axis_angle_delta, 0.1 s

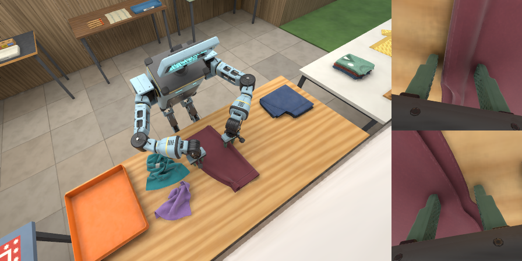R 568 -176 815, 0 6 -100, -1 -100 -6, 45. L 572 66 815, 0 -5 -100, -2 -100 5, 48. Base. Camera 1011 -374 1874, -51 25 -82, 53 84 -8

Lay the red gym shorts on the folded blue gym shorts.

right position: -0.1 0.0 -0.3
left position: -0.1 0.0 -0.3; gripper: 4.8
base: 0.0 0.0 0.0
